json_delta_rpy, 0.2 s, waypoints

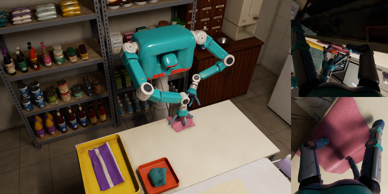R 360 -1 14, 1 0 -100, 100 1 1, 73, tips 0 -42 123, 91 0 113, 0 45 123, -95 0 110. L 242 118 40, 57 -59 -57, -11 63 -77, 46, tips 0 30 123, 96 0 108, 0 -30 123, -96 0 108. Base. Camera 1444 -677 1307, -72 26 -64, 36 93 -2

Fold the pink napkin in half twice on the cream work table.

{"right": {"position": {"x": -20.6, "y": -0.8, "z": -2.7}, "rotation": {"roll": -0.1, "pitch": 0.6, "yaw": 0.5}, "grip": 0.57, "thumb": {"thumb_x": 0.0, "thumb_y": -0.5, "thumb_z": 0.2}, "index": {"index_x": 2.3, "index_y": 0.0, "index_z": -1.8}, "middle": {"middle_x": 0.0, "middle_y": -2.5, "middle_z": 0.3}, "ring": {"ring_x": -0.3, "ring_y": 0.0, "ring_z": 0.1}}, "left": {"position": {"x": -0.5, "y": -0.7, "z": -0.4}, "rotation": {"roll": 0.4, "pitch": 0.4, "yaw": 0.3}, "grip": 0.36, "thumb": {"thumb_x": 0.0, "thumb_y": 0.1, "thumb_z": 0.0}, "index": {"index_x": 0.3, "index_y": 0.0, "index_z": 0.2}, "middle": {"middle_x": 0.0, "middle_y": -0.2, "middle_z": 0.0}, "ring": {"ring_x": 0.1, "ring_y": 0.0, "ring_z": 0.2}}}
